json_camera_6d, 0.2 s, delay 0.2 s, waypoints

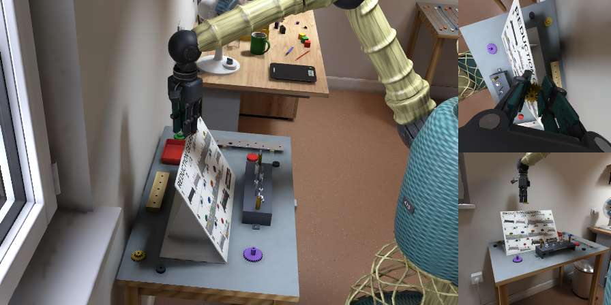R -121 -73 1500, -4 84 55, -83 -34 45, 22. Camera 1123, 7 -83 -55
{"arm": {"position": [-0.121, -0.073, 1.500], "rotation": [-0.562, 0.432, -0.706, -0.826, -0.339, 0.450], "gripper": 0.022}}

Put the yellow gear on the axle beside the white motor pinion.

{"arm": {"position": [-0.042, -0.059, 1.559], "rotation": [-0.808, 0.292, -0.511, -0.587, -0.469, 0.660], "gripper": 0.017}}
